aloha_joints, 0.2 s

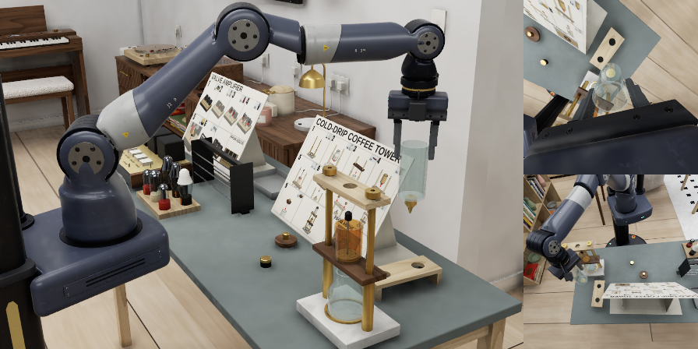R joints 39 59 30 0 91 -74, 555 -395 330, 0 0 -100, 57 -82 0, 55. Torso joints 573. Base. Camera -497 -1098 762, 63 69 -36, 73 -68 -2
[0.675, 1.031, 0.529, 0.002, 1.584, -1.285, 0.50, 0.573, 0.000, 0.000, 0.000]

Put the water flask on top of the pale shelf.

[0.700, 0.945, 0.581, 0.002, 1.620, -1.319, 0.45, 0.573, 0.000, 0.000, 0.000]
